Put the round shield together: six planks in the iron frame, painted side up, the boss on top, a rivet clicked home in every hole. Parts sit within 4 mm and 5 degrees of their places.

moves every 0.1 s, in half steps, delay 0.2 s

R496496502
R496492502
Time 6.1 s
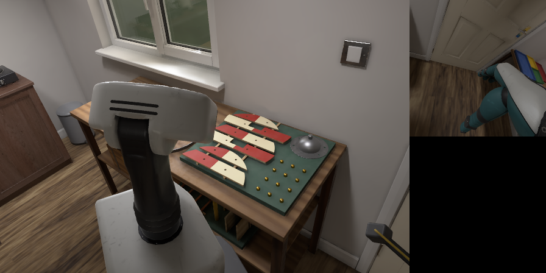C537 R582635296500600500591500542096t515488623i521606624m504606625r487607622l472604602e558641230

R496482502e494484492
R496470502e492472493
R496456502e488458490
R496448502e488452495
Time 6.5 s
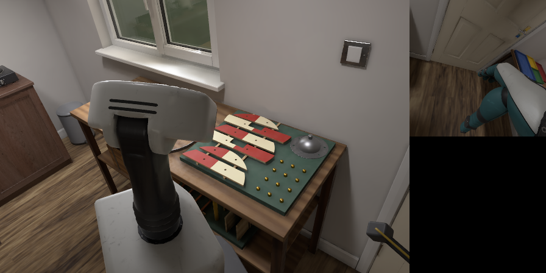C537 R582633296500600500591500542096t515488623i521606624m504606625r487607622l472604602e558640230

R496436502501500497500e493446499
R496440502e494448497
R499446503e493452495
R499450503e490452494
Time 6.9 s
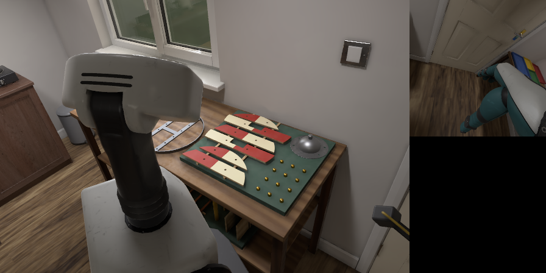C537 R581623295501600501591499542096t515488623i521606624m504606625r487607622l472604602e557632231

R499450503e490452494
R496450502e489452492
R497450504e491452491
R497450504e492452493
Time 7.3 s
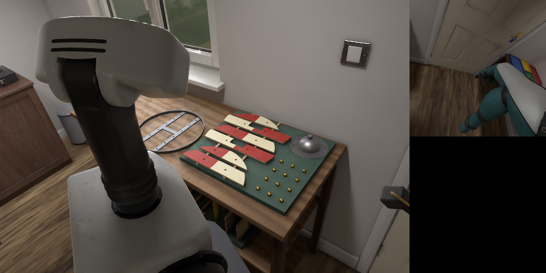C537 R582614295501600501591499542096t515488623i521606624m504606625r487607622l472604602e556623231

R499452503e492452493
R499454503e491454491
R499454503e492454493
R497452504e494452492
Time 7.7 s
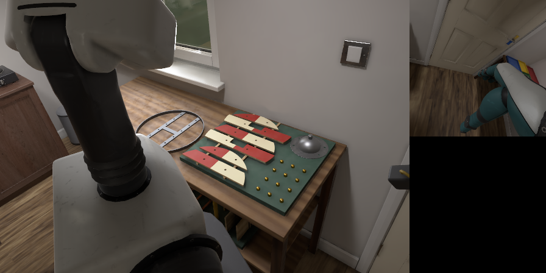C537 R582604295501600501591499542096t515488623i521606624m504606625r487607622l472604602e555614232

R497454504e494452492
R499454503498500501500e493452490
R499458503e491452487
R499466503e489458483
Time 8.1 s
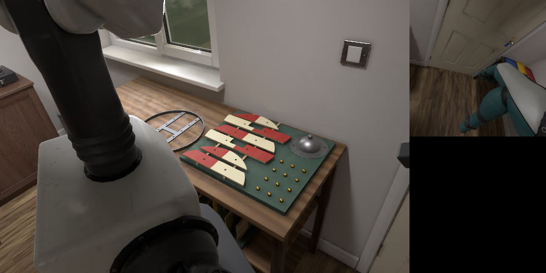C537 R582596295501600501591499542096t515488623i521606624m504606625r487607622l472604602e555606232

R497480504500500500500
hold
hold
hold
